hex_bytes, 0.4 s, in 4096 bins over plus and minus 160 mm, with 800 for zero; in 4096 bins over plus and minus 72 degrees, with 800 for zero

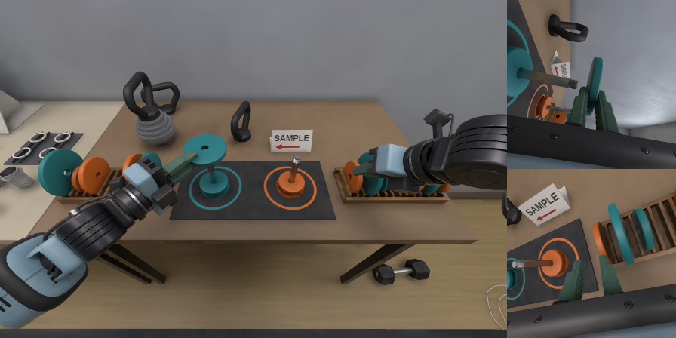R 250 348 284, -18 83 53, 97 25 -7, 24. L -134 322 298, 62 1 79, 1 -100 1, 13. Base. Head 0 50. Camera 1252, 0 77 64, 100 0 0

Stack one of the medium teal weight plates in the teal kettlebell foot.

8278687E86F67D06E3C827F97EF8027F68037FAFFE800800800800800
